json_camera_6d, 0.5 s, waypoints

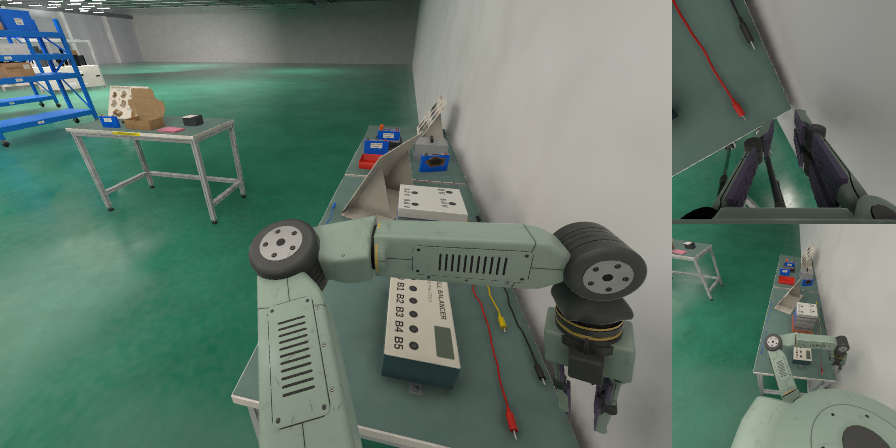R 355 259 414, 27 89 36, 75 4 -66, 26. Base. Head 21 32. Camera 571, 0 -85 -52
{"arm": {"position": [0.355, 0.259, 0.414], "rotation": [0.600, -0.448, 0.663, 0.753, 0.037, -0.657], "gripper": 0.026}, "base": [0.000, 0.000, 0.000], "head": [0.369, 0.551]}

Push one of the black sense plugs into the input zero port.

{"arm": {"position": [0.412, 0.254, 0.545], "rotation": [0.254, -0.356, 0.899, 0.958, -0.033, -0.284], "gripper": 0.026}, "base": [0.000, 0.000, 0.000], "head": [0.369, 0.551]}
